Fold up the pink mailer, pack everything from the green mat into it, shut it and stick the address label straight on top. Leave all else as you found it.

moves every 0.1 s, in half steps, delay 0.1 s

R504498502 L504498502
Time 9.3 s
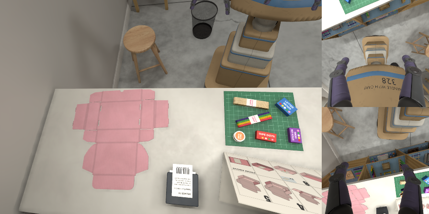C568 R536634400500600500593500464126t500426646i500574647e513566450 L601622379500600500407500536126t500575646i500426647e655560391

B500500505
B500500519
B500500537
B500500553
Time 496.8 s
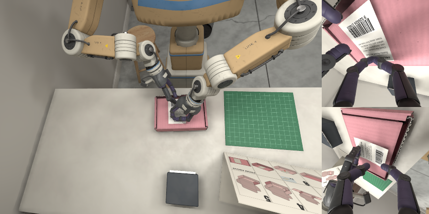C568 R494666317540580454502549587025t500479646i500521647e412613354 L494674296456588481585534459000t500501644i500492647e573589327

R499498513
R500498509
hold
hold
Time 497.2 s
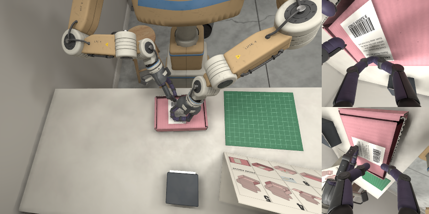C568 R493666319540580454501549587025t500479646i500521647e412613355 L494674296456588481585534459000t500501644i500492647e573589327

R500496500
R491498496
R479502489
R469504482
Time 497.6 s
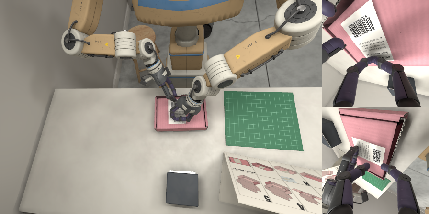C568 R493667319540580455501549587025t500479646i500521647e411613355 L494674296455588481585534459000t500501644i500492647e573589327

R465504476 L504506502
R461506474
R460508476
R462508477
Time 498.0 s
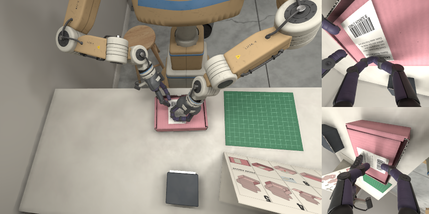C568 R485668314539580455501549587025t500479646i500521647e405613359 L494674296455588481585534459000t500501643i500492647e573589327

R464510478
R469510480
R477508483
R487504490
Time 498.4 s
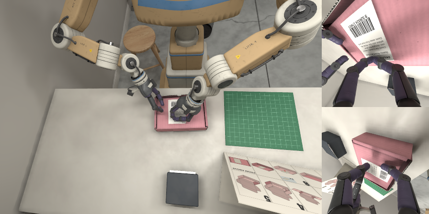C568 R478671309540580455501549587025t500479646i500521647e400612362 L494674296455588481585534459000t500501643i500492647e573589327

L503504503
hold
hold
hold
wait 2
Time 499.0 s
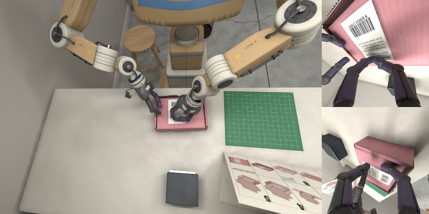C568 R476672308540580455502549587025t500479646i500521647e399612363 L494674296456588481585534459000t500501644i500492647e573589327

R502500501
R502504501
R503504503
R503504503
Ri500501500
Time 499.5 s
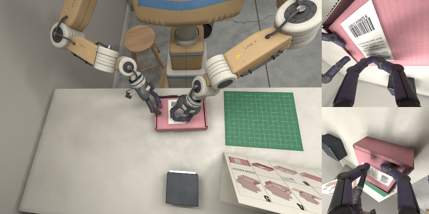C568 R476672308540580455501549587024t500479646i500519646e399613363 L494674296456588481585534459000t500501644i500492647e573589327

R502502501i500503501
L504506502
hold
Ri500505502
L503506503
R500502500i500506502 L503504508
L502504516
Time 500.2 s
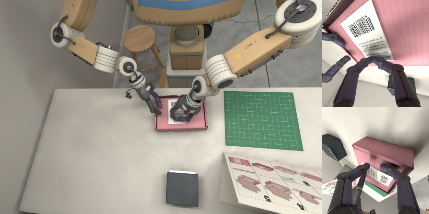C568 R476673308540580455501549587023t500479646i500519646e399613363 L494674296456588481585534459000t500501643i500492647e573589327

Ri500506502 L502504525
Ri500507503 L503504532
L504504537
Ri500508503 L504504537
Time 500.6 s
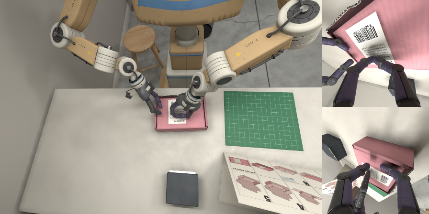C568 R476673308540580455502549587023t500479646i500519646e399613363 L495674300456588481585534459000t500501644i500492647e574589327

R502502501 L502502536
L502504536
R502500501i500509503 L502504536
L502502536
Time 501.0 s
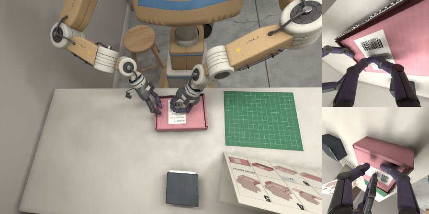C568 R476672308540580455502549587023t500479646i500519646e399613363 L495675306456588481585534459000t500501644i500492647e576589327

R502502501i500509503 L502502536
Ri500509502 L502502536
R501502503 L503502534
Ri500510502 L503502534
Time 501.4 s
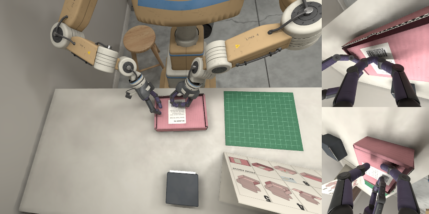C568 R476672308540580455502549587024t500479646i500520646e399613363 L495675313456588481585534459000t500501644i500492647e576590327

L503502528
L503502523
L503502514
hold
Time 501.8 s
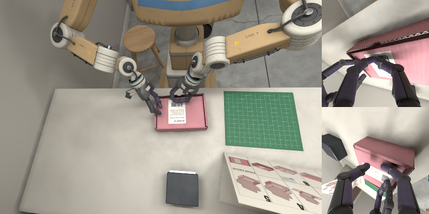C568 R476672308540580454502549587025t500479646i500520646e399613363 L495675317456588481585534459000t500501644i500492647e577591327

hold
Ri500510503 L498502504
L492502503
L483502504
L475502502
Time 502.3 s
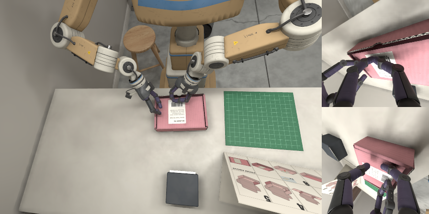C568 R476672308540580454502549587025t500479646i500520647e399613363 L494675317456588481585534459000t500501644i500492647e576591327

Ri500511502 L472502499
L478502490
L488502482
L496502474
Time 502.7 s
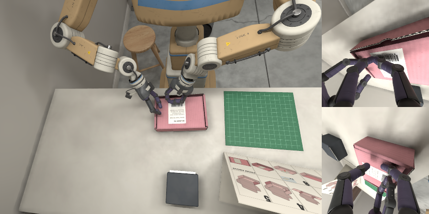C568 R476672308540580454502549587025t500479646i500520646e399613363 L489675316456588481585534459000t500501644i500492647e571591328

L500502470
Ri500511503 L502502466
L502502466
L504502467
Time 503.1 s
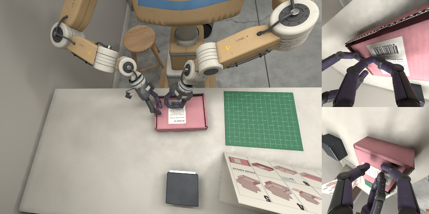C568 R476672308540580454502549587025t500479646i500520646e399613363 L488675310456588482585534459000t500501643i500492647e570591328

Ri500512503 L504502467
L504502465
L504502467
L504502467
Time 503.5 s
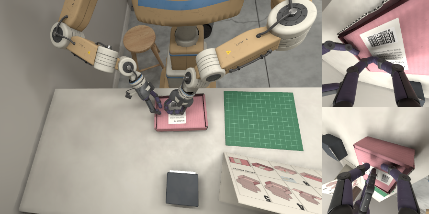C568 R476672308540580454502549587025t500479646i500521647e399613363 L488675303456588482585534459000t500501643i500492647e569591328

L502502466
L502502466
L510502472
L520502480
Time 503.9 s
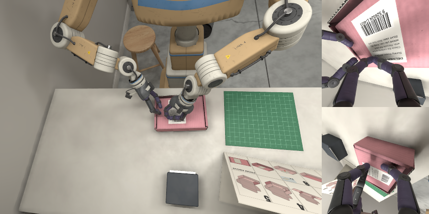C568 R476672308540580454502549587025t500479646i500521647e399613363 L488674296456588482585534459000t500501643i500492647e567591329

L528502490
L534502497
Ri500512502 L539502502
R503502503 L539502502
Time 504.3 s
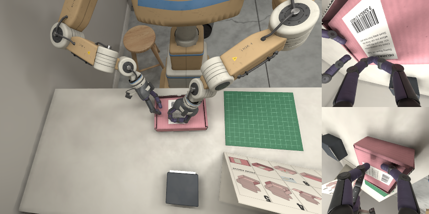C568 R476672308540580454502549587025t500479646i500521647e399613363 L493674294456588481585534459000t500501643i500492647e570591328

L535502504
L531502509
Ri500512503 L523502517
L514502528
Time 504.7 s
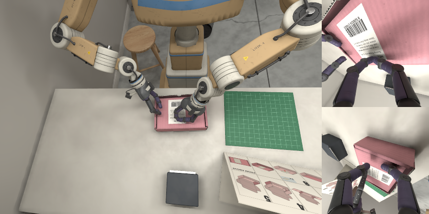C568 R476672308540580454502549587025t500479646i500521646e399613363 L499674295455587481585534459000t500501643i500492647e577590327

L506504535
L503504538
L503502538
L503502538
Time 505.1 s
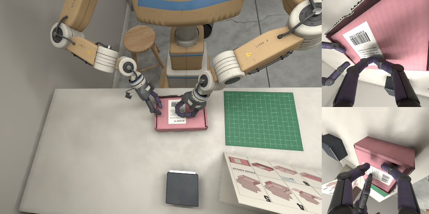C568 R476672308540580454502549587026t500479646i500521646e399613363 L500674301456588481585534459000t500501644i500492647e580591327

L501502538
L503504538
L504502537
L504502537
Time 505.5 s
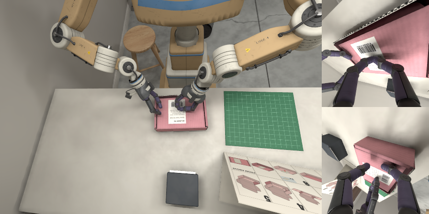C568 R476672308540580454502549587026t500479646i500521647e399613363 L500675308456588481585534459000t500501644i500492647e582592327

L501502538
L501502538
L501502533
L501502529
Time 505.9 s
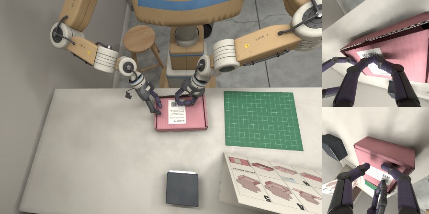C568 R476672308540580454502549587026t500479646i500521647e399613363 L500675314456588481585534459000t500501644i500492647e583592327

L502502520
Ri500511503
hold
hold
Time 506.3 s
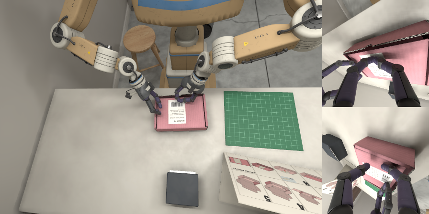C568 R476672308540580454502549587026t500479646i500521647e399613363 L500675317456588481585534459000t500501644i500492647e583593327

R498488505 L505486504
R494474508 L507472505
R494466508 L507460503
R495464507i500497499 L508464501
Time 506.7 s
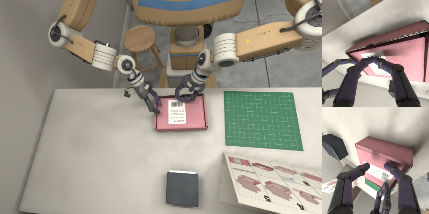C568 R475669308540580455501549587035t500479646i500530649e398612363 L501672317456588481585534459000t500501644i500492647e583592327

R498476504i500491498 L506476501
Ri500491498
Ri500494498
hold
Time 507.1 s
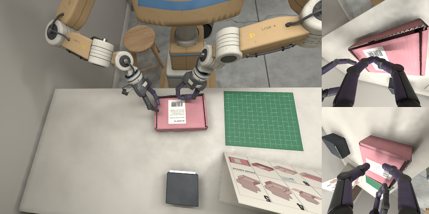C568 R475666309540580455502549587028t500479646i500523648e397609362 L501668317456588481585534459000t500501644i500492647e585588327

R498496504t500493500i500505499 L503496503t500475483i500542468
R492484508t500481501i500517500 L514480504t500498499i500518491
R484470513t500471500i500529500 L528464501t500547507i500463506
R478460515t500465500i500536500 L540454502t500591489i500418491
R473458517t500463499i500534500 L547454503t500589479i500409483
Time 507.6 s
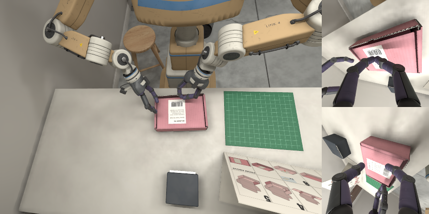C568 R473663310540580454502549587059t500461647i500537647e395607363 L504665317456588481585534459004t500512648i500491648e587586327

R469456521t500477500i500526499 L554456506t500550479i500437476e550464506
R464456523i500514499 L557458505t500519486i500472482
R459460524t500498499 L562458507t500507494i500490492
R455462522t500499500 L567458507t500505495
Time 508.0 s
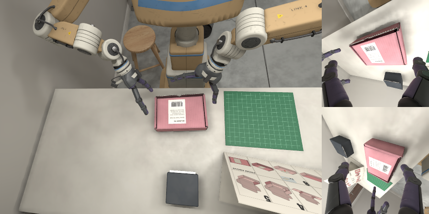C568 R466655314540580454502549587126t500426646i500573647e390602366 L514656318456588481585534459126t500596632i500401632e598579328

R454468526 L568462510t500502498
R450472529 L570466509
R450474529 L568472508
R453478528 L566478505
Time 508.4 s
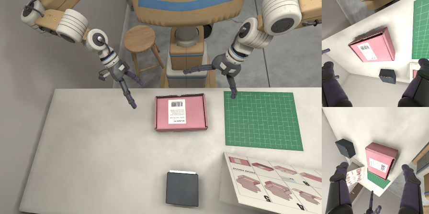C568 R456648319539580454502549587126t500425646i500574647e382596374 L528648319456588481585534459126t500602627i500398629e612575333

R459478524 L562482503
R467482521 L552486505e547490532
R480486511 L533490505
hold
